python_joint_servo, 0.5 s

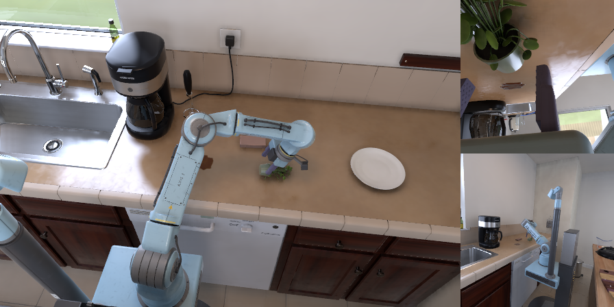R joints 7 57 -72 86 4 131 126, 449 -307 984, -11 44 -89, -98 -22 1, 72. Torso joints 480. Base. Camera -309 -245 1945, 65 6 -76, 12 -99 1
arm.servo_j([0.117, 0.994, -1.260, 1.494, 0.065, 2.293, 2.206])
arm.gripper.move(0.072)
torso.move(0.480)
base.move(0.000, 0.000, 0.000)

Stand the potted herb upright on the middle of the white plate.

arm.servo_j([0.162, 1.057, -1.167, 1.492, 0.073, 2.326, 2.178])
